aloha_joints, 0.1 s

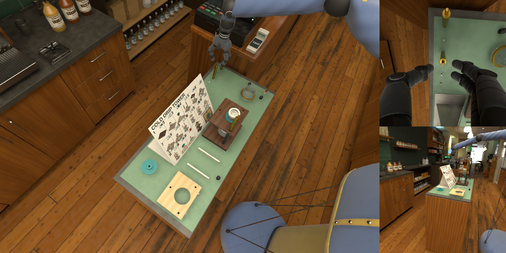R joints 95 42 -125 60 -64 18 -69, 916 -572 1022, 0 0 -100, -100 0 0, 41, tips 0 -32 176, 15 31 178, -15 31 178. Torso joints 927. Base. Camera 583 354 1910, 21 -43 -88, -83 -56 8
[1.655, 0.732, -2.174, 1.040, -1.114, 0.317, -1.203, 0.27, 0.000, -0.032, 0.176, 0.015, 0.031, 0.178, -0.015, 0.031, 0.178, 0.927, 0.000, 0.000, 0.000]

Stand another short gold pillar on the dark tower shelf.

[1.624, 0.732, -2.166, 1.035, -1.082, 0.299, -1.197, 0.23, 0.000, -0.030, 0.176, 0.015, 0.028, 0.178, -0.015, 0.029, 0.178, 0.927, 0.000, 0.000, 0.000]
